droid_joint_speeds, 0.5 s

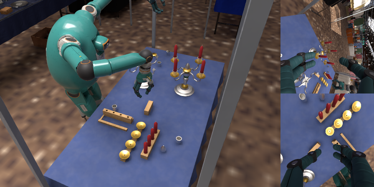R joints 81 82 -70 97 -82 92 3, 444 -384 1003, -6 -6 -100, -86 -50 8, 30, tips 0 -24 145, 12 23 146, -12 23 146. L joints 74 88 -41 106 -79 48 -11, 551 251 1234, 70 -51 -51, 23 -51 83, 57, tips 0 38 136, 12 -36 137, -12 -36 136. Torso joints 487. Base. Camera 500 -1387 1883, -5 75 -66, 100 6 -2

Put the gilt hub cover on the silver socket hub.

[0.00, 0.00, 0.00, 0.00, 0.00, 0.00, 0.00, 0.76, 0.000, 0.000, 0.000, 0.000, 0.000, 0.000, 0.000, 0.000, 0.000, -0.24, -0.02, -0.11, -0.12, 0.14, 0.29, -0.60, 0.55, 0.000, 0.000, 0.000, 0.000, 0.000, 0.000, 0.000, 0.000, 0.000, 0.000, 0.000, 0.000, 0.000]
